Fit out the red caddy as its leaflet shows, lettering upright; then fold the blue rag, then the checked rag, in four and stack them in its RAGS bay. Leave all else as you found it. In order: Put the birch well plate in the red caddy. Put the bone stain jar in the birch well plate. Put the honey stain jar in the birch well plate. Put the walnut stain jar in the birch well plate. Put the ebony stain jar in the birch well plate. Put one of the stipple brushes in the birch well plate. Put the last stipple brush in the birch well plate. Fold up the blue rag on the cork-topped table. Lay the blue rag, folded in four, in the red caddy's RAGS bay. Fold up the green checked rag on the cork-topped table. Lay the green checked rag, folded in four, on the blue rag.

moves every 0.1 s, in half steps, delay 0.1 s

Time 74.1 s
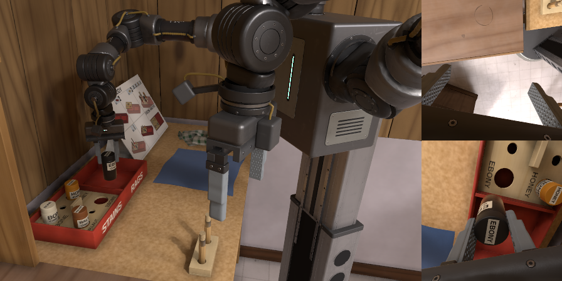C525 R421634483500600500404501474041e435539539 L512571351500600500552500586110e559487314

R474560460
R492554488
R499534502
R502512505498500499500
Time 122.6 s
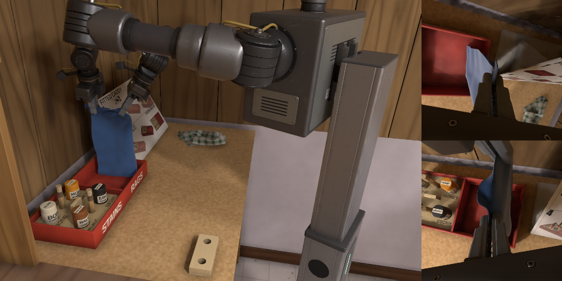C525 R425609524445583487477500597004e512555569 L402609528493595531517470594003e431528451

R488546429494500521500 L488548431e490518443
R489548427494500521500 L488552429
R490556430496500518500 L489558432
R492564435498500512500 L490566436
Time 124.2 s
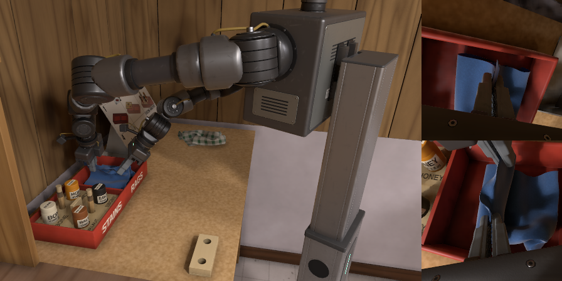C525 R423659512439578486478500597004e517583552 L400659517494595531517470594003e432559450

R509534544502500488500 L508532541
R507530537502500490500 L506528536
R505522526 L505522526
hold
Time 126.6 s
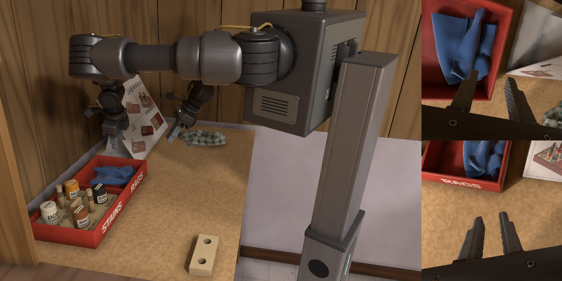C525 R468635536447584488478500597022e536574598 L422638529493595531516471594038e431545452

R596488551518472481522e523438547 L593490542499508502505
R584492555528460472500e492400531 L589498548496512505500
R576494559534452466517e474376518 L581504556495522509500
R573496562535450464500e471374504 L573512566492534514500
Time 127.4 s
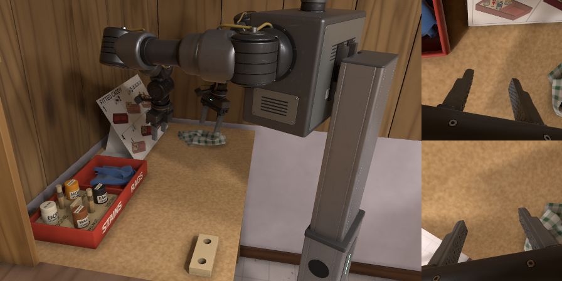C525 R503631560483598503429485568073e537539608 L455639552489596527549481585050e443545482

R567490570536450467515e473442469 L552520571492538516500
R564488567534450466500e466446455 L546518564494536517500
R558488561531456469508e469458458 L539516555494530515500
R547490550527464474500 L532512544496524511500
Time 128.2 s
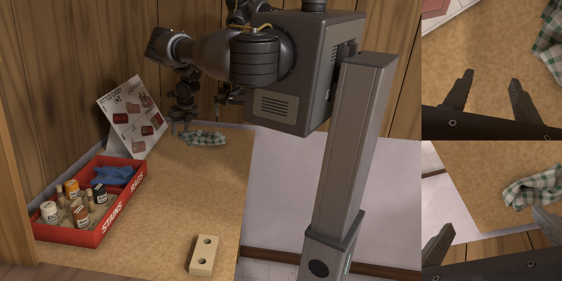C525 R525628581506592538401500517110e528523597 L471645574482595524581500559050e467548507

L499500497
hold
hold
R502500501 L503500499
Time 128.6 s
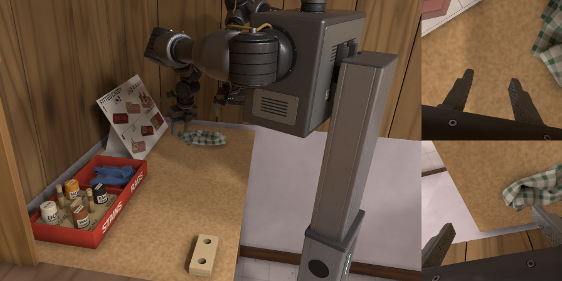C525 R524628581507592539401500516110e528523597 L471645574482595524581500559050e467548507

R502498501
hold
hold
hold
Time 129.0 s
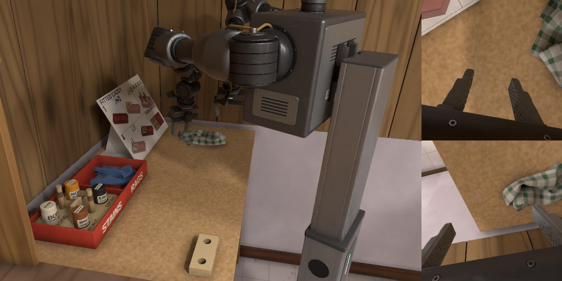C525 R525628581507592539401500517110e528523597 L471645574482595524581500559050e467548507

B504500495
B516500481
R499502502 L500500504 B530499462
B540498447
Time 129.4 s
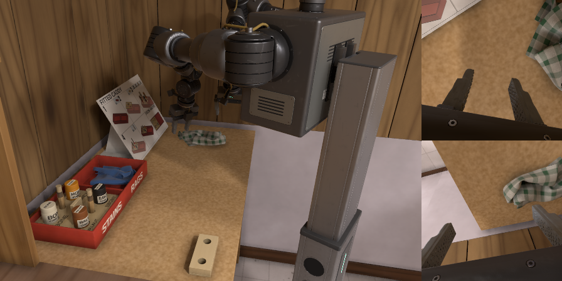C525 R525627584508592539402500520110e528523600 L472644579483595526583500556050e465548511

R498508512 B544497442
R501504509 B540498449
B528499465
B513499484
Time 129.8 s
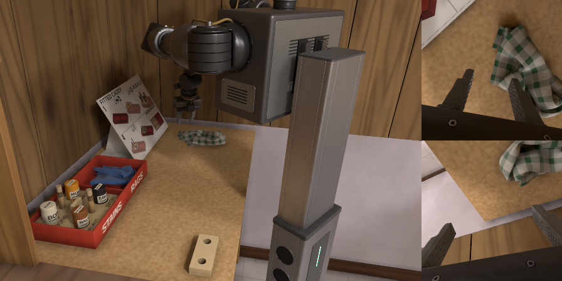C525 R529629605514592536406501535110e535523617 L475646608487596526590500543050e459548539

R505492481 L505490481
hold
hold
hold
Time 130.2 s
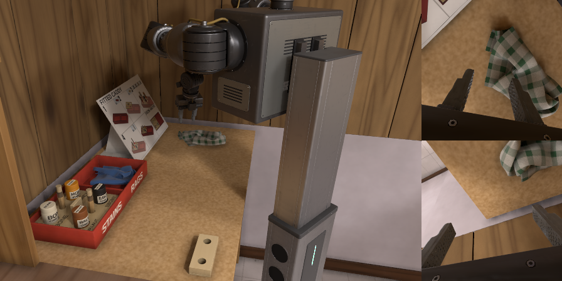C525 R531628604514592537407500536110e536523620 L477645608488595528591500541050e458548544

hold
hold
hold
hold
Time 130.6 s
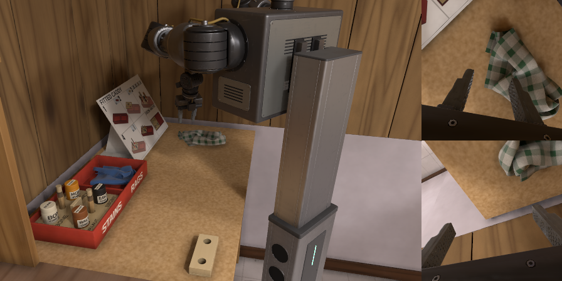C525 R530629606515592536407501536110e536523620 L476646609488596527591500542050e458548544

hold
hold
B497500505
B489500518
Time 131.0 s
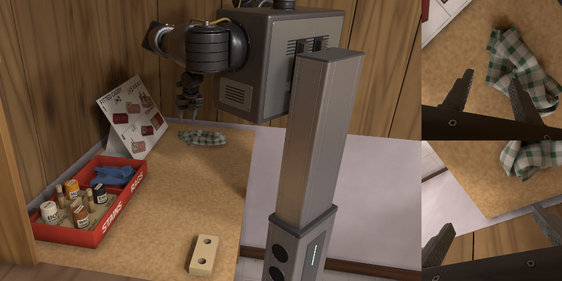C525 R530628604514592537407500536110e536523620 L476645608487595528591500542050e458548543

B478499536
R500494489 L500494489 B469499550
B464498556
B463498558
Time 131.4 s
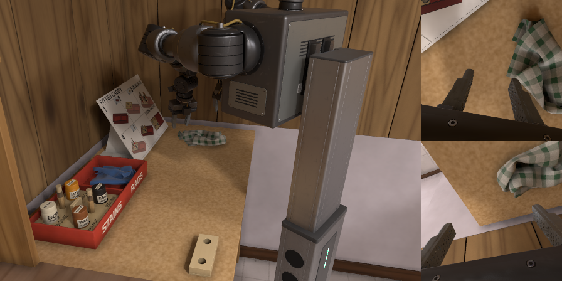C525 R523629594510592538403501525110e530523611 L469646591485596525585500552050e459548527

B466499552
L500504506 B475499537
L498506510 B487500521
hold
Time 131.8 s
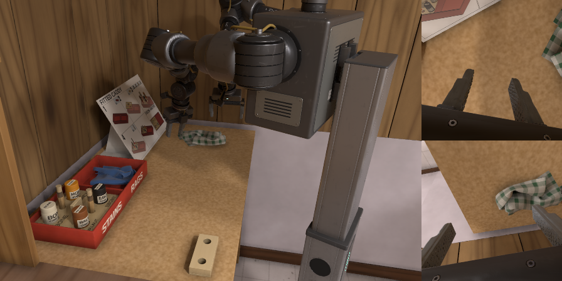C525 R519628578504592539401500511110e521523595 L466645567481595524577500564050e464548502

R498504506 L498504506
hold
hold
hold
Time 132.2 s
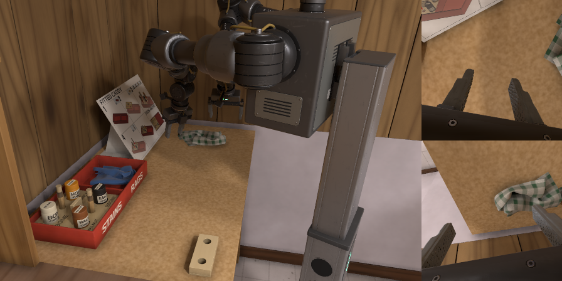C525 R519628579505592539401500511110e521523595 L465646568481595523577500564050e465548501

hold
hold
hold
R482500478e479484466 L487494484500500500504
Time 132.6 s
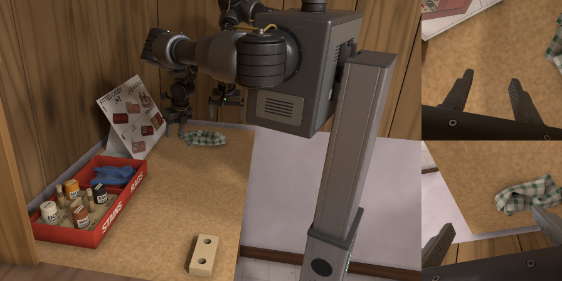C525 R519628579504592539401500510110e521523595 L466645568481595523577500564050e465548501

R464500454e462480441 L472486466500500500503
R442498427e453490420 L458478448
R431500412500502500497e455502421 L449478438
R426504414494512504507e465506433 L440476432500500500503
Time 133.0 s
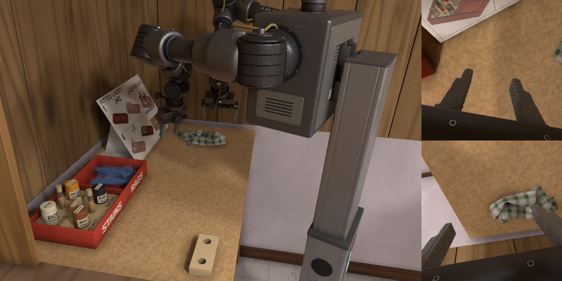C525 R510628568504592539401500511110e515521584 L460642560481595523577500564053e459545495

R428506426488524510493e480510463 L436474431500500500505
R435508441480538518500e495514496 L436474431498498499500
R439508447476550523486e502518511 L434474432498496499504
R439510451474554524500 L430480435497488497500
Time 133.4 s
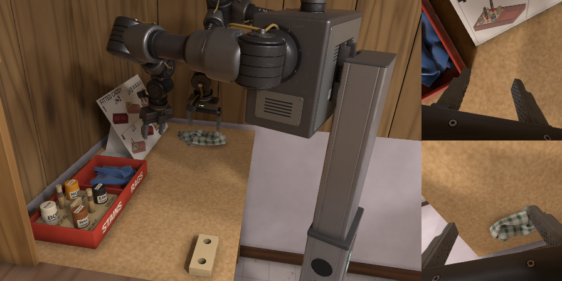C525 R496630553504596529405494531094e510523575 L446637546481595523576500564062e447539481

R437510453474554524494 L425486439498480495506
R434508454474554524500 L419494448497468492500
R432508455474556524493 L417502454495458492505
R433508456474554524500 L419504459493454491500
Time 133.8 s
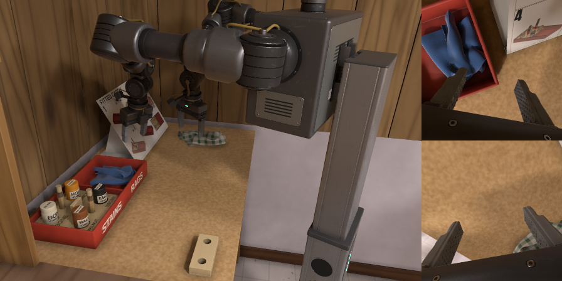C525 R482631543495599511426489567081e511528579 L430635534481597518564498577073e440536469

R433508456474554524494 L421504461493454491504
R435508456474554524500e502532507 L426504464495456492500
R438506460474550522496 L435506469494460493500
R447504465480542518500 L445504475496468494500
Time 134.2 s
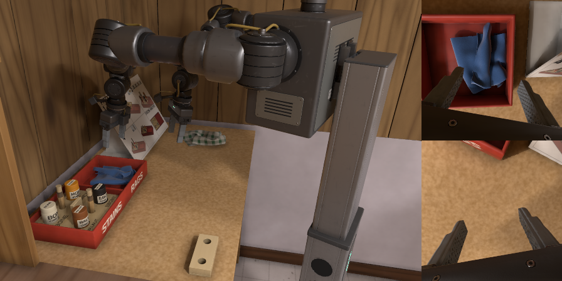C525 R469633534480598498459494591070e511535581 L414636526483598508536499593077e439539467

R460504474484532513500 L458502482497476497500
R479502488490518509500 L476500489499486497500
L495500496498496499506
hold
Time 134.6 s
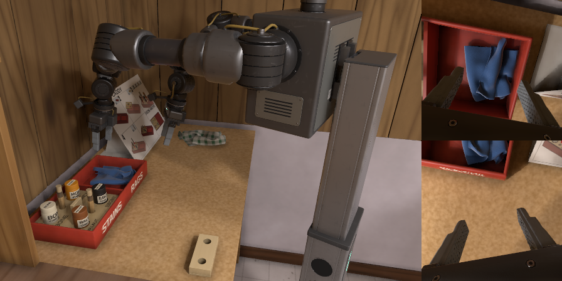C525 R461634530472596493478501598070e511541581 L407636523486599504522499598077e440542470

R503500499 L502500501
R501500498 L500500500500500500497
hold
hold
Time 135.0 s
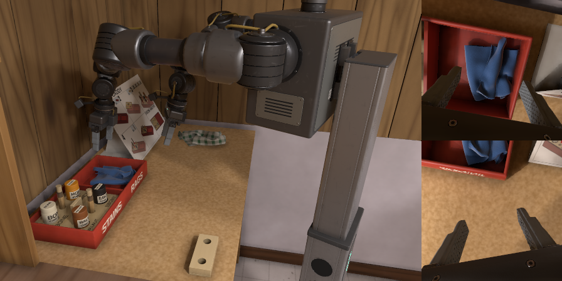C525 R462634530471596493478501597070e511541582 L407636523486599503522500597082e441542470

hold
hold
R477510493501502503500 L492516503506498496492
R450522485500504506500 L484532509512496492483
R425534478498506510500 L479546509517496489500
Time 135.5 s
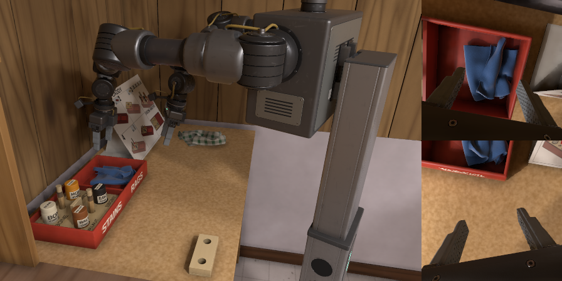C525 R460634530471595493478500598070e511542580 L407637523487599505522498598072e441543470

R411538475497506514500 L479550509517496489493
R407540474499506515500e478540434 L482552508514496490500
R407540475499508515500 L488550510514496492500
R411540475498508516500 L493548508
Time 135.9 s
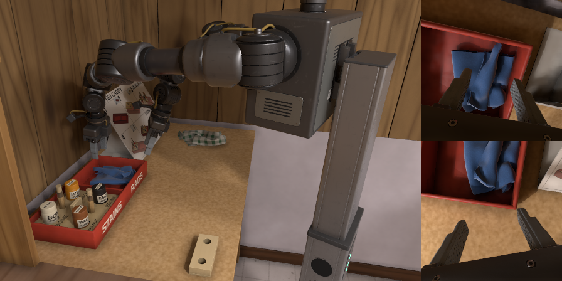C525 R443642525463593493482500598070e507550570 L403648525494599515518486597056e441552470

R421544477497508514500 L495546502
R444550483498504510500 L497542503
R469558492 L497538501500500500500
R486558497 L502534501
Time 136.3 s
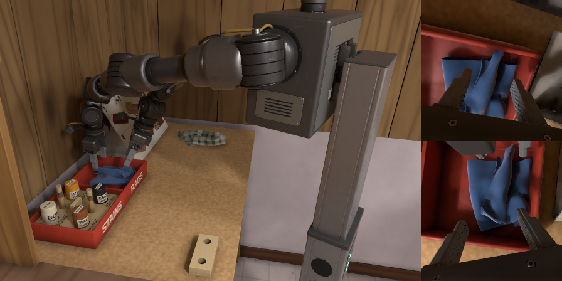C525 R427652520456589494487500599070e505561554 L401657526496598519517482597056e446561474

R496554499e513556471 L502530501
R501544498e514550480 L500526500
R502538501 L500524500
R500532500 L500522500
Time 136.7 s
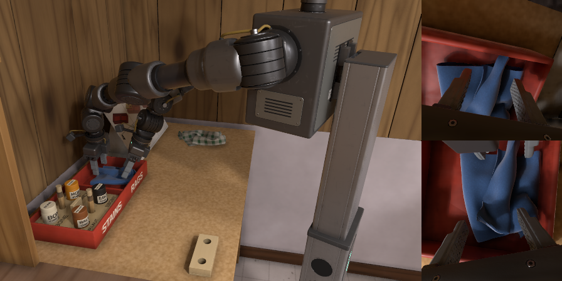C525 R426663520455589494487500599070e507571547 L401664526496598519517482597056e450568478

R500526500 L500520500
R501516498
hold
hold
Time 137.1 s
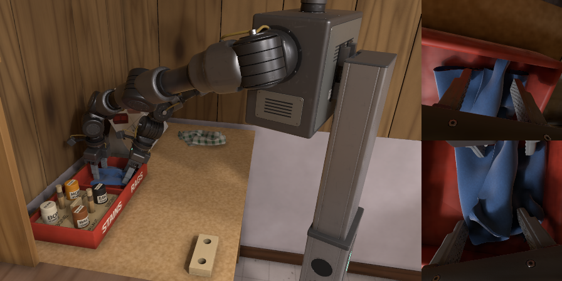C525 R426668520455589494487500599070e508576543 L401667526496598519517482597056e454573481

L500502500
hold
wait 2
R502496501 L500498500
R501494503500502500490 L501498503500500500484
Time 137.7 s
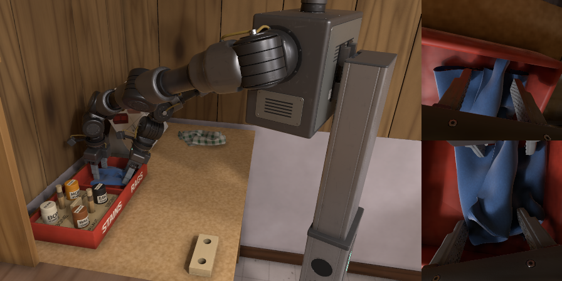C525 R426668520454589494487500599070e508576543 L401667526496598518517482597056e454573481

R500494506500502500490 L500500504
R500498506500500500490 L502502507500500500468
R499498508500500500490 L502502507
R499500508500500500490 L503502510502500501467
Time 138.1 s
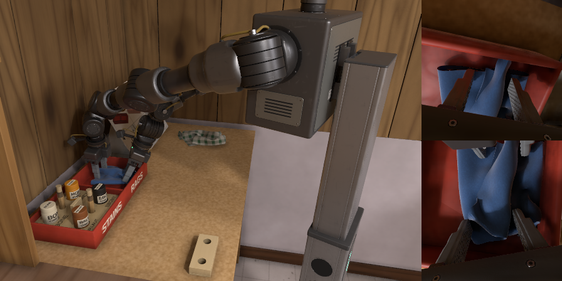C525 R426667521454589495488500599059e508575545 L401667527496598518517483597042e455573482

R498500510500500500490 L503504510
R498500510500500500490 L503504510500500500493
R498500510500500500490 L501502509
R498498510500500500490 L500502506
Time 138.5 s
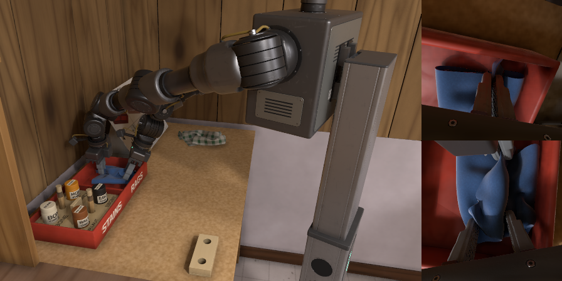C525 R425667523455589495488500599039e508575546 L402668529496598519517482597004e457575483

R499500508500500500490 L501502503e497498497
R500500506500500500490
R500500504500500500490
R499496502500500500491 L499498497
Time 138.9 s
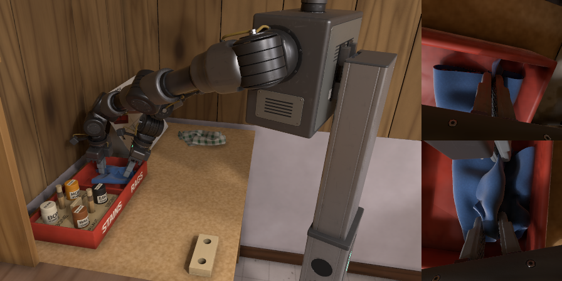C525 R425667524455589494488500599019e508575546 L402668529496598519517482597004e457575483

R500474496500500500495 L498478493
R499450487500500500495 L497452486
R496430481500500500495 L496428483
R497424480 L499420480
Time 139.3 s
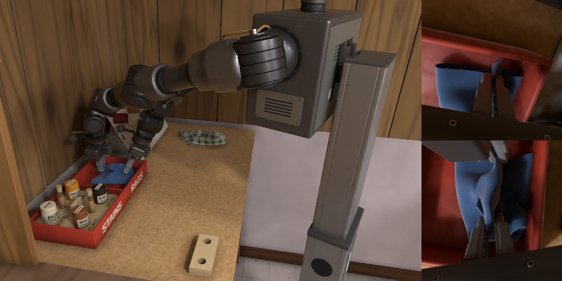C525 R425662524454589494488500599008e507572550 L402664528496598519517482597004e452569480

R498432482e489450517 L498426482
R499446487 L499442487
R498470493 L500468494
R501490498 L501490498
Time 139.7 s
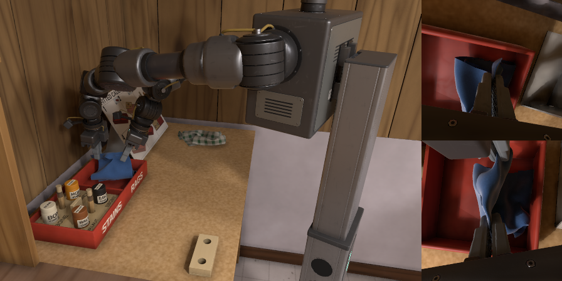C525 R424648520454589495488500599004e505562553 L401649525495598519517482597004e441555469

hold
R500500500
hold
hold
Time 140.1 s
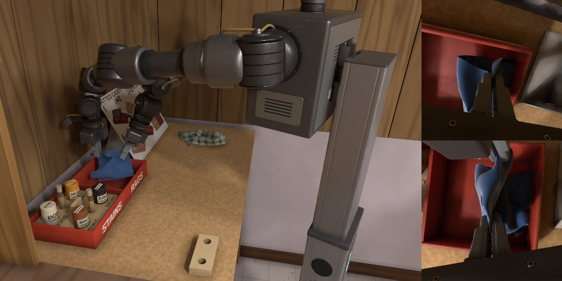C525 R424647520455589494488500599004e505561553 L401648524496598519517482597004e441554468

hold
R498478493499498502500 L498478493504500500500
R497458486499496504500 L497456486508500501500
R496442481500496506500 L495436479510498502500
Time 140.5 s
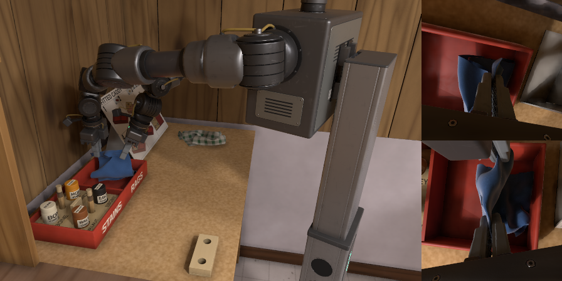C525 R424646519454589494487500599004e504561554 L401647524496598520517481597004e440553466

R498436478500496506500 L498430476510498502500
R497430480500496506500e494456511 L497428475510500502500
R496432481498496506500e495454509 L498432478510500502500
R499446485499498504500 L498442482508500501500
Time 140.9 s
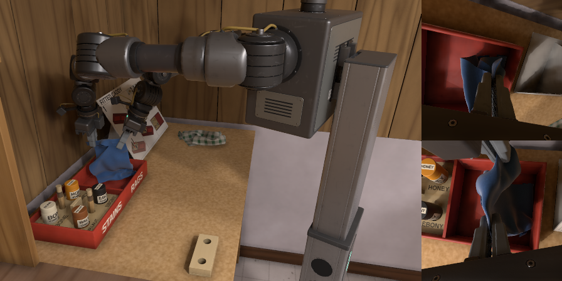C525 R423633515451587492484500599004e504553557 L400633519494596526517475595004e434543452

R499460487499498504500 L497454486506498500500
R498476493 L498474493504500500500
hold
hold
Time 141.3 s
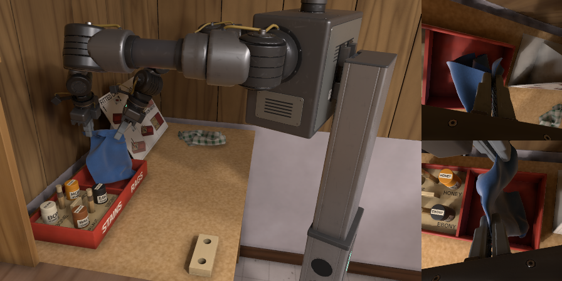C525 R423624512448585491483500598004e503547558 L400624516493595531516470594004e432538443

hold
hold
hold
hold
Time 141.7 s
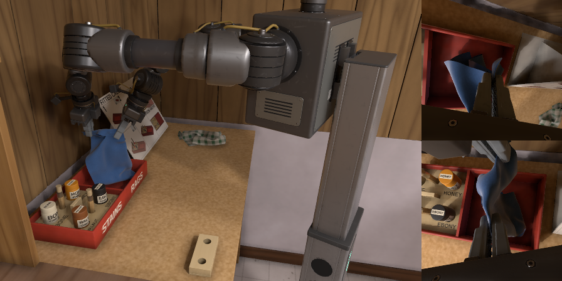C525 R423624512449585491483500598004e503547558 L400624517493595531517470594004e432538443

hold
hold
hold
hold
R500496500 L502494501
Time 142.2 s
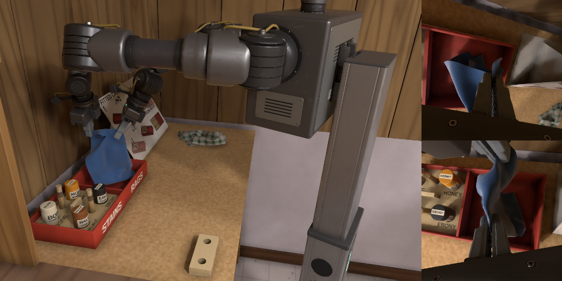C525 R423624512449585491483500598004e503547558 L400624516493595531517470594004e432538443

R502474505500498500500 L502474505
R503450510500496500500 L503450510
R504432517500496500500 L503432516
R506426517500496500500 L506426519
